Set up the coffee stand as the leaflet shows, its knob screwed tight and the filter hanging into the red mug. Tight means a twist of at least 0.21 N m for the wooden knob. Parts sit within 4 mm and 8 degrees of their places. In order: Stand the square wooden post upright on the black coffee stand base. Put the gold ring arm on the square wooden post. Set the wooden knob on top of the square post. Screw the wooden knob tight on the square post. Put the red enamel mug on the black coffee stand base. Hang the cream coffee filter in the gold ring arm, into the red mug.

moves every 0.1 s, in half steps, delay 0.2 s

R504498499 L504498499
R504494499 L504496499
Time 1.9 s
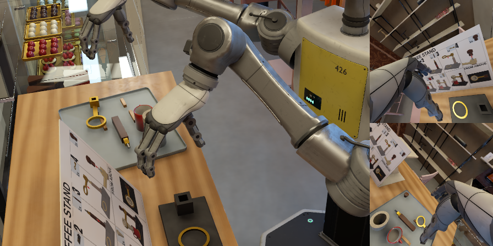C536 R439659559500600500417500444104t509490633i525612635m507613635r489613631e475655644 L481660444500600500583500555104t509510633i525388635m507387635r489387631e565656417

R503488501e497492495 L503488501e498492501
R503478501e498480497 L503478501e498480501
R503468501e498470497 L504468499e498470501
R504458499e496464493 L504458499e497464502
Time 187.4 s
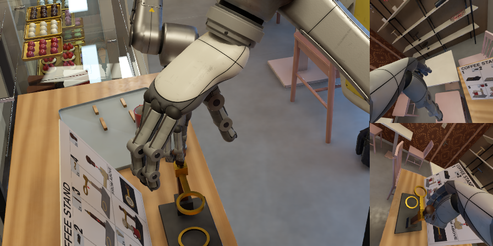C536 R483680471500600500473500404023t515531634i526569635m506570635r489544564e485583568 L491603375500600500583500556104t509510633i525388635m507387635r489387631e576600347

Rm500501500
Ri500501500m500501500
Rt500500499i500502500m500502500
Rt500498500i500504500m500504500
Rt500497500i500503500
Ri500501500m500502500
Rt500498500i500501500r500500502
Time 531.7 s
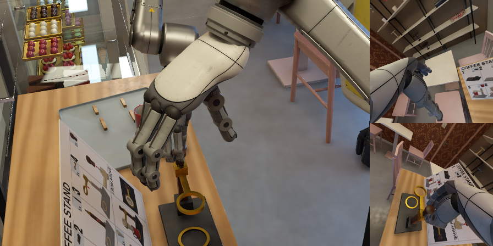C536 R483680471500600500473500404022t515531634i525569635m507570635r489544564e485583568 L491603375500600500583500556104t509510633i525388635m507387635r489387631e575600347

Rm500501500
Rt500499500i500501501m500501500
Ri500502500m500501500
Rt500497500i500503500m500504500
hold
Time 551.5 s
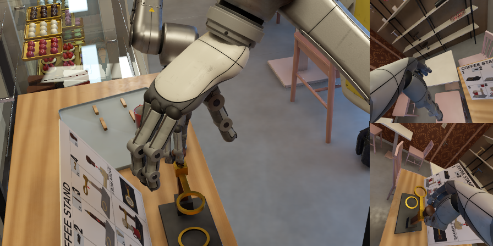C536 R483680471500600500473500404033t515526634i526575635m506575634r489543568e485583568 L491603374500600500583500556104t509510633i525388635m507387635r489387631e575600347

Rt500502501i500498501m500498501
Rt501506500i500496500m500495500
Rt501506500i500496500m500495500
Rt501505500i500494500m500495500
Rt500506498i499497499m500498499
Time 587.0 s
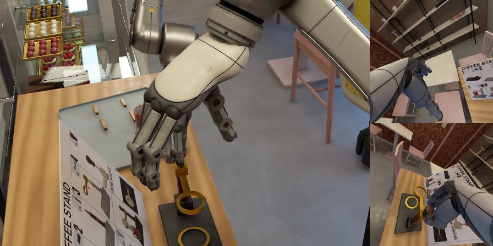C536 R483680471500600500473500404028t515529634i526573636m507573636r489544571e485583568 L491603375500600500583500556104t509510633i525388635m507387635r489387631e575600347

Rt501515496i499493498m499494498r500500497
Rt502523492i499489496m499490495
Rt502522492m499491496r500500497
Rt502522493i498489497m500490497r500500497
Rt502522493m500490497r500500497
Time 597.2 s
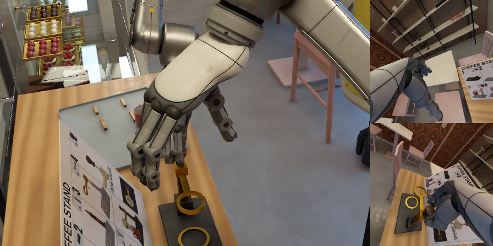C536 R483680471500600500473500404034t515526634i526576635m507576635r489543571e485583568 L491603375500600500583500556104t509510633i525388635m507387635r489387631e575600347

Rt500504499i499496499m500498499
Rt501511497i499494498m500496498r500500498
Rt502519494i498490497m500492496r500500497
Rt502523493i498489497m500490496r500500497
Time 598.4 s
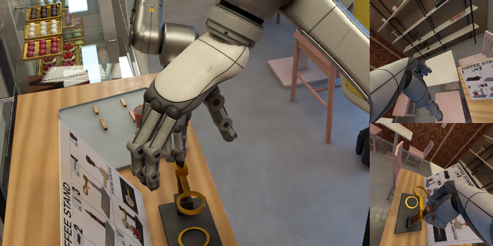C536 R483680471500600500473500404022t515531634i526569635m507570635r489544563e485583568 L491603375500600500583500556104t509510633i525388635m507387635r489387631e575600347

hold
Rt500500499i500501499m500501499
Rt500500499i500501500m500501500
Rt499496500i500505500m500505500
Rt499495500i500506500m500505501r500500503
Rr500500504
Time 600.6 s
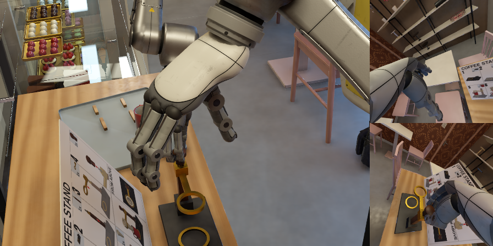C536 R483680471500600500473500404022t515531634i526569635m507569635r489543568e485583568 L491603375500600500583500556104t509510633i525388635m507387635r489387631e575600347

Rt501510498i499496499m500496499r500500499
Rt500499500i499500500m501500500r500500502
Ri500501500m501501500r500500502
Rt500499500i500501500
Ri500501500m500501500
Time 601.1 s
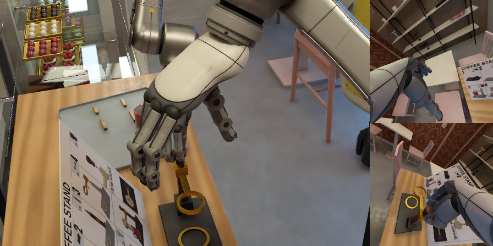C536 R483680471500600500473500404024t515530634i525569635m507570635r489543568e485583568 L491603375500600500583500556104t509510633i525388635m507387635r489387631e575600347

Rt500499500i500501500m500502500
Rt499497500i500504500m500504500
Rt499496499i500503500
Rt500497500i500503500m500503500r500500501
Rt500499500i500502500m500502500r500500502
Ri500502500m500502500
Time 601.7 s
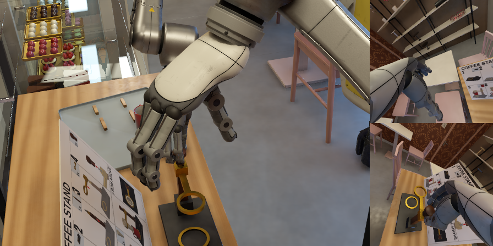C536 R483680471500600500473500404034t514525634i526574635m507575635r489543569e485583568 L491603374500600500583500556104t509510633i525388635m507387635r489387631e575600347

Ri500502500r500500502
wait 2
Rt500503500i500498500m500497500
Rt501504500i500497500m500496500
Ri500497500m500496500
Rt500503500i500497500m500496500
Rt500503500i500497500m500496500
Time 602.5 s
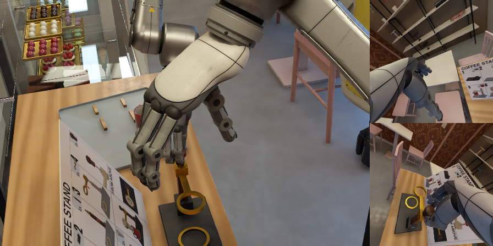C536 R483680471500600500473500404031t515527634i526575635m507574635r489543571e485583568 L491603374500600500583500556104t509510633i525388635m507387635r489387631e575600347

Rt500498500i500497500
Rt500499500i500501500m499500500
Rt500507499i500499500m500498499r500500499
Rt501512497i499497499m500496498r500500497
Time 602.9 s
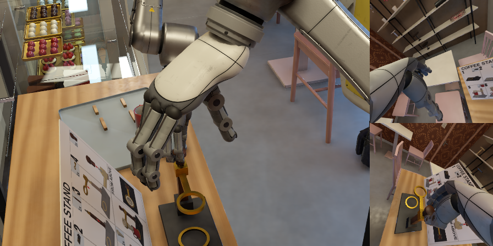C536 R483680471500600500473500404026t515528634i526571635m507570635r489543571e485583568 L491603375500600500583500556104t509510633i525388635m507387635r489387631e575600347

Rt501511497
Rt501510497i500496499m500494498r500500497
Rt501512497i500495499m499493498r500500497
Rt501514497i499494499m499492498r500500497
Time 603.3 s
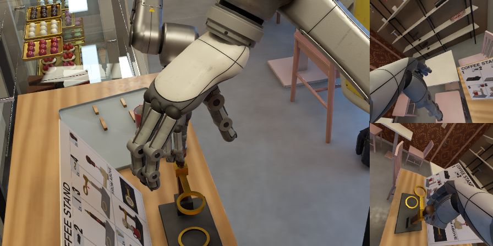C536 R483680471500600500473500404023t515531633i525570635m507570635r489543568e485583568 L491603375500600500583500556104t509510633i525388635m507387635r489387631e575600347

Rt501515496r500500497
Rt501516496i499494498m500492497r500501497
Rt500508498i500497499m500496498r500500499
Rt500500499i501500500m500500499r500500502
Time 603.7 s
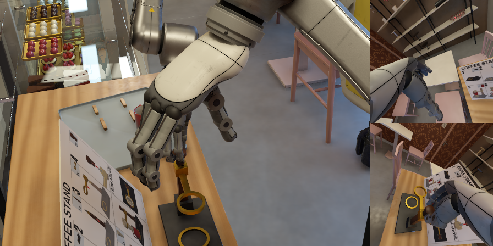C536 R483680471500600500473500404022t515531634i525569635m506569635r489544564e485583568 L491603375500600500583500556104t509510633i525388635m507387635r489387631e575600347

Rt500499500i500501500m500501500
Ri500501500m500501500
Rt500499500i500502500m500501500
Ri500502500m500502500
Rt500497500i500504500m500504500
Rm500503500
Rm500503500r500500501
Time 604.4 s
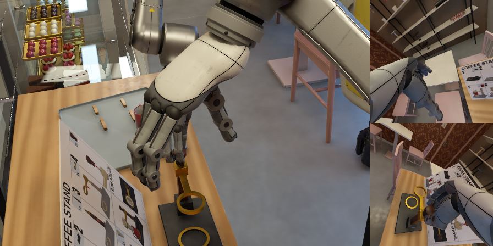C536 R483680471500600500473500404028t515528634i526572635m506572635r489544566e485583568 L491603374500600500583500556104t509510633i525388635m507387635r489387631e575600347

Ri500502500m500502500r500500503
Rt500499500m500502500r500500504
hold
Rr500500502
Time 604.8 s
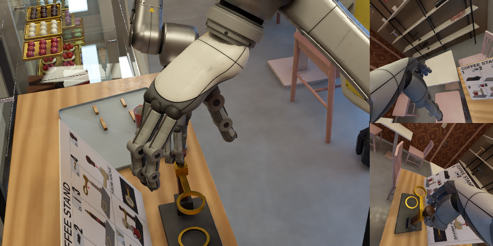C536 R483680471500600500473500404033t515526634i526575635m506575635r489544568e485583568 L491603374500600500583500556104t509510633i525388635m507387635r489387631e575600347

hold
Rt500503501i500498501m500497501r500500501
Rt501504501i500497501m500496501
Ri500496500m500496500
Rt501505500i500494500m500495500
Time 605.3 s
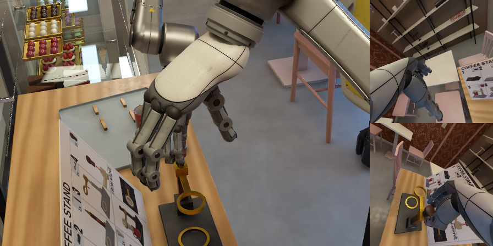C536 R483680471500600500473500404033t515526634i526575635m506575635r489544571e485583568 L491603374500600500583500556104t509510633i525388635m507387635r489387631e575600347

Rt501507498i500496499m500497499
Rt501515496i499494498m500494498r500500497
Rt502521493i498492497m500491496
Rt502519494r500500497
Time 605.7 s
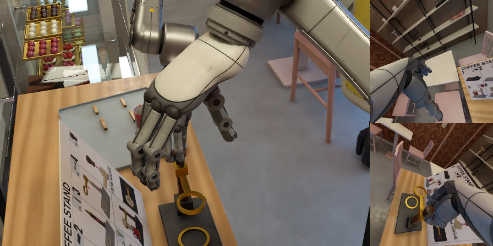C536 R483680471500600500473500404023t515531634i526570635m506570635r489544570e485583568 L491603375500600500583500556104t509510633i525388635m507387635r489387631e575600347

Rt501520493i499491497m500491496r500500497
Rt501520493r500500497
Rt501520494r500500497
Rt501520494r500501497
Rt501520494r500501497
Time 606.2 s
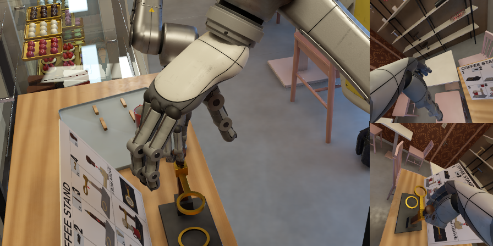C536 R483680471500600500473500404022t516532634i526569635m507570635r489544566e485583568 L491603375500600500583500556104t509510633i525388635m507387635r489387631e575600347

Rt500510497i499496499m500496498r500500499
Rt500500499i500500501m500499500r500499502
Rt500499500i500501500m500501500
hold
Rt500501500i500501499m500501500
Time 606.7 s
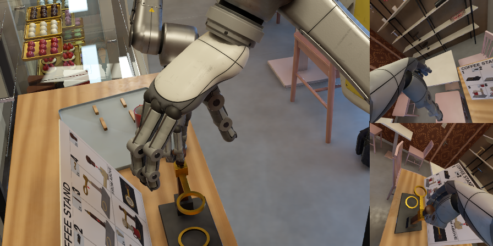C536 R483680471500600500473500404024t515530634i526570635m507570635r489544564e485583568 L491603375500600500583500556104t509510633i525388635m507387635r489387631e576600347

Rt500500499i500502500m500502500
Rt500497500i500504500m500504500
Ri500503500
hold
Rt500498500i500501500m500501500r500500503
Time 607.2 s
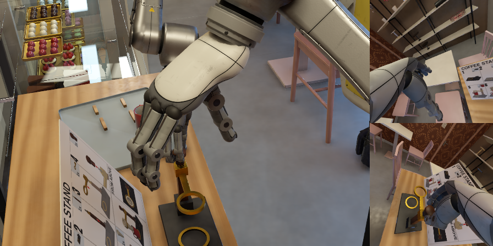C536 R483680471500600500473500404028t515528633i526572635m507573635r489544565e485583568 L491603374500600500583500556104t509510633i525388635m507387635r489387631e575600347

Ri500502501m500501500r500500504
Rt500499500r500500505
Rm500501500
Ri500501500r500500502
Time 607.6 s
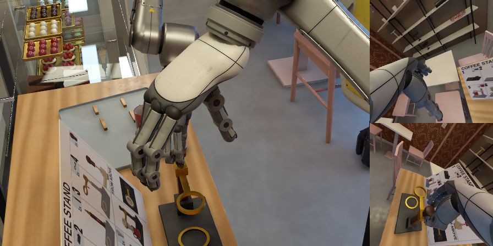C536 R483680471500600500473500404034t514525634i526575635m507576635r489544568e485583568 L491603374500600500583500556104t509510633i525388635m507387635r489387631e575600347

Rt500503500i500497500m500497500r500500501
Rt501504500i500495500m500496500
hold
Rt500503500i500495500m500496500
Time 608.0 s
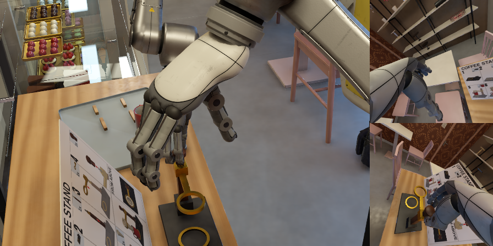C536 R483680471500600500473500404032t515526634i526575635m507575635r489543571e485583568 L491603374500600500583500556104t509510633i525388635m507387635r489387631e575600347

Rt500503500m500496500
Rt500499500i500499500m500500501
Rt500507498i499497499m500498499r500500499
Rt501517495i498492497m500494497r500500497
Rt502523493i498489497m499490496
Rt501518495i499491497m499492497r500500497
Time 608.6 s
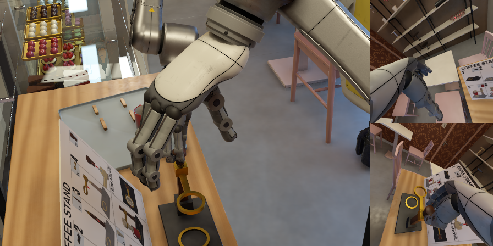C536 R483680471500600500473500404023t515530633i525569635m507570635r489544570e485583568 L491603374500600500583500556104t509510633i525388635m507387635r489387631e575600347

Rt501514497i499492498m500494498r500500497
Rt501514496r500500497
Rt500514496r500500497
Rt500514496i499493498r500501497
Rt500513496r500501497
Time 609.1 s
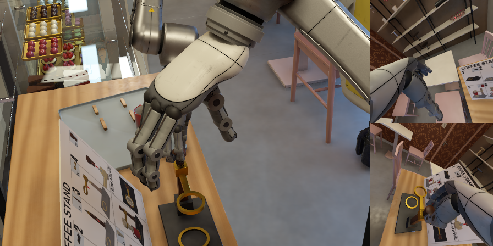C536 R483680471500600500473500404022t515531634i526569635m507570635r489544566e485583568 L491603375500600500583500556104t509510633i525388635m507387635r489387631e575600347

Rt500507498i499496499m500497499r500500499
Rt500501500i499500500m500499500r500499502
Rt500499500i500501500m500501500
Rm500501500
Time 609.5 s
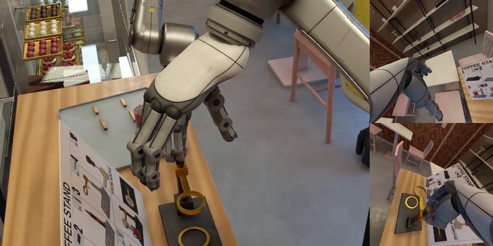C536 R483680471500600500473500404023t515530634i525569635m507570635r489544563e485583568 L491603374500600500583500556104t509510633i525388635m507387635r489387631e575600347

Ri500501500m500501500
Rt500499500i500501500m500502500
Rt499496500i500504500m500505500
hold
Ri500504500r500500501
Rt500499500i500503500r500500503
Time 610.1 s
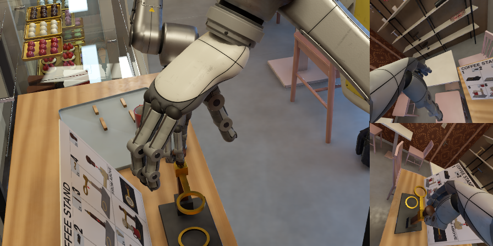C536 R483680471500600500473500404031t515527634i526572635m507574635r489543565e485583568 L491603374500600500583500556104t509510633i525388635m507387635r489387631e575600347

Rr500500505
hold
Rm500501500r500500503
hold
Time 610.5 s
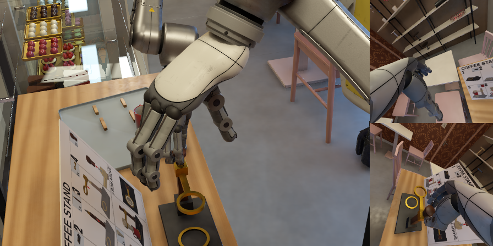C536 R483680471500600500473500404035t514525634i526576635m507576635r489543569e485583568 L491603374500600500583500556104t509510633i525388635m507387635r489387631e575600347

Rt500503500i500497500m500497500r500500501
Rt501504500i500495500m500496500
Rm500496500
Rt500503500i500495500m500496500
Rt500503500m500496500
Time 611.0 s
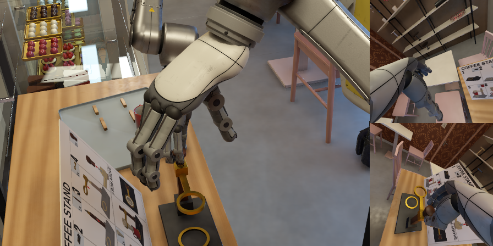C536 R483680471500600500473500404028t515528634i526572635m507573635r489543571e485583568 L491603374500600500583500556104t509510633i525388635m507387635r489387631e575600347

hold
Rt500503499m500499499
Rt501513497i499494498m500495498r500500497
Rt502521493i498490496m499491496
Rt502522493i498489496m499490496r500500497
Rt502522493i498488497m499490496r500500497
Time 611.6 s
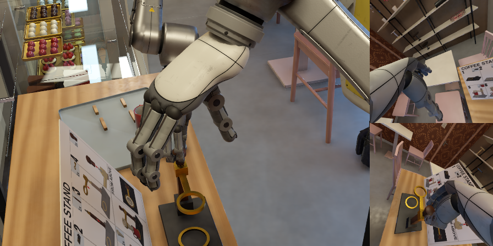C536 R483680471500600500473500404024t515530634i526569635m507570635r489543571e485583568 L491603374500600500583500556104t509510633i525388635m507387635r489387631e575600347

Rt501521494r500500497
Rt501521494r500500497
Rt501521494m500491497r500501497
Rt501518495i499490497m500492498r500501497
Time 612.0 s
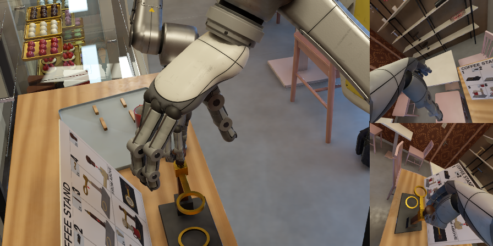C536 R483680471500600500473500404021t515531634i525568635m506569634r489543566e485583568 L491603375500600500583500556104t509510633i525388635m507387635r489387631e575600347

Rt500509498i499495499m500496499r500500499
Rt500500499i499500500m500500499r500499502
Rt500499500i500501500m500501499
hold
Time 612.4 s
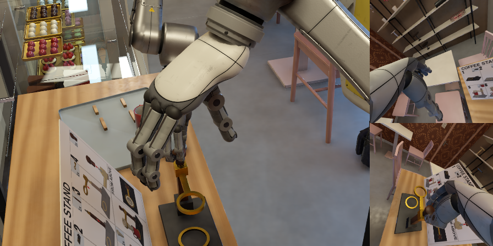C536 R483680471500600500473500404022t515530634i525568636m506569635r489544563e485583568 L491603375500600500583500556104t509510633i525388635m507387635r489387631e575600347

Ri500501500m500501500
Rt500500499i500501500m500501500
Rt499496500i500506500m500505501
Rt499495500i500507500m500506501r500500503
Ri500505500r500500504
Rt500499500m501502500r500500505
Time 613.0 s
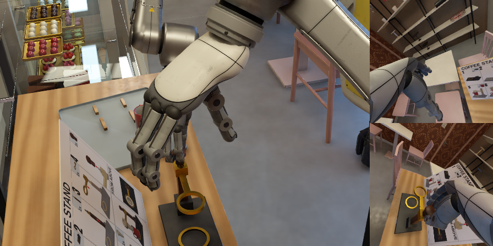C536 R483680471500600500473500404028t515528633i525571636m506572634r489543565e485583568 L491603375500600500583500556104t509510633i525388635m507387635r489387631e575600347

hold
hold
hold
hold
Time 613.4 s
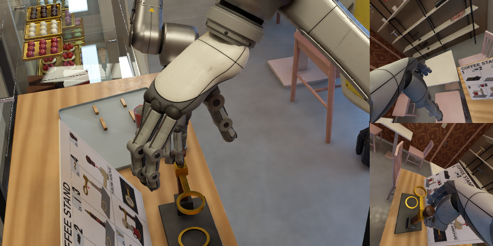C536 R483680471500600500473500404036t514525634i525576636m507577635r489543571e485583568 L491603375500600500583500556104t509510633i525388635m507387635r489387631e575600347

Rt500503500i500495499m500497500
Rt501504500i500494499m500496500
Ri500495500m500496500
Rt500503500i500497500m500495500
Rt500503500i500497500m500496500
Ri500498500
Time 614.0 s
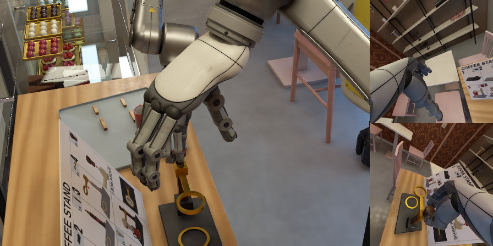C536 R483680471500600500473500404028t515528634i525571635m507573635r489543571e485583568 L491603374500600500583500556104t509510633i525388635m507387635r489387631e575600347

Rt500503499
Rt501512497i499495499m499495498r500501498
Rt502521494i499490497m499491496r500500497
Rt502522493i498490496m499490495r500500497
Rt502522493i498488496m500489496r500500497
Rt502521493r500500497
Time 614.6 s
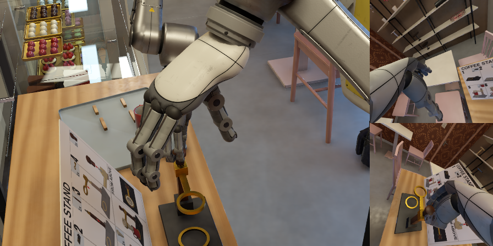C536 R483680471500600500473500404022t515531633i526569635m506569635r489544569e485583568 L491603375500600500583500556104t509510633i525388635m507387635r489387631e575600347

Rt501514496i499492498m500493498r500500497
Rt500514496r500501497
Rt500513497i499493498r500501497
Rt500507499i499496499m500497499r500500499
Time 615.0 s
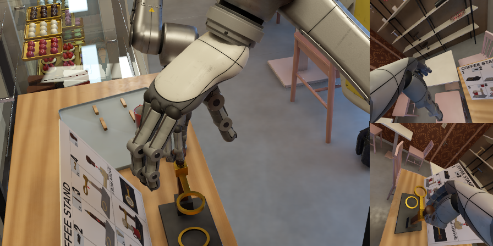C536 R483680471500600500473500404022t515531634i525569635m506569635r489544565e485583568 L491603375500600500583500556104t509510633i525388635m507387635r489387631e575600347

Rt500501500i499500500m501500500r500499502
Rt500500499i500501500m500501500
hold
Rt500500499i500501500m500501500
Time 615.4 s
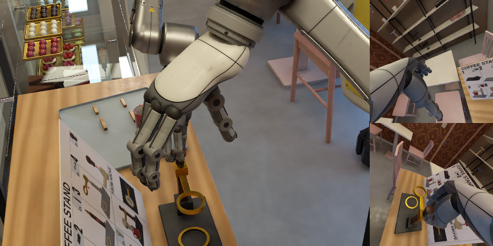C536 R483680471500600500473500404025t515529634i525570635m507570635r489544565e485583568 L491603374500600500583500556104t509510633i525388635m507387635r489387631e575600347

Rt500499500i500501500m500501500
Rt499496500i500505500m500505500
Rt499495501i500505500m500506500r500500503
Rt499496501i500505500r500500504
Rt500499500m500502500r500500505
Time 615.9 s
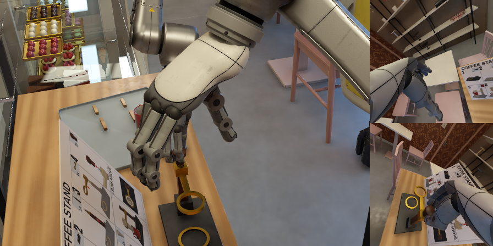C536 R483680471500600500473500404033t515526633i525574635m506575635r489543566e485583568 L491603374500600500583500556104t509510633i525388635m507387635r489387631e575600347

Rt500501500
Rt500501500
hold
hold
Rt500503500i500497500m500497500
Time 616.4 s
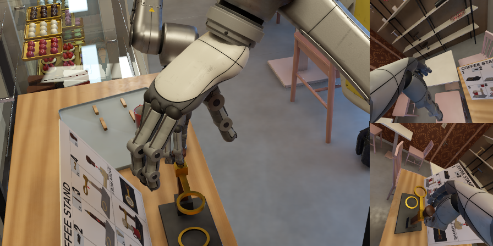C536 R483680471500600500473500404036t514525634i525576635m506577635r489543571e485583568 L491603374500600500583500556104t509510633i525388635m507387635r489387631e575600347

Rt501505500i500495500m500495500
hold
Rt501504500i500495500m500495500
Rt500499500i500499500m500499500
Rt500505498i500498499m500498499
Rt501514496i499495498m500495497r500500497
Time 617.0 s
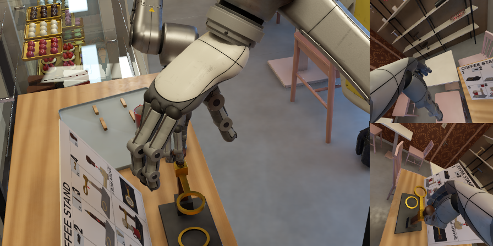C536 R483680471500600500473500404026t515529634i525571635m506572635r489543571e485583568 L491603375500600500583500556104t509510633i525388635m507387635r489387631e575600347

Rt502523493i499490497m500491496
Rt502522493m500491496r500500497
Rt502521494i499490498m500490497r500500497
Rt501521493i498490497r500500497
Rt501521494r500500497
